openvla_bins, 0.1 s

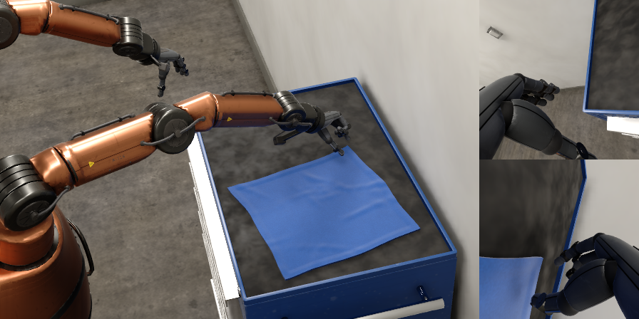R 252 -39 1932, 63 71 32, 36 -63 69, 29, tips 13 11 105, 13 67 105, 5 37 63, -9 34 55. L -164 -189 1957, 10 76 65, -55 58 -60, 81, tips 13 10 103, 18 -89 104, 3 -89 105, -11 -90 102. Camera 2238, -10 -76 -65

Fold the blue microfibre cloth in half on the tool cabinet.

129 131 131 128 128 128 91 128 128 128 128 128 128 128 128 128 128 128 128 128 128 128 128 128 128 255 128 128 128 128 128 128 128 128 128 128 128 128
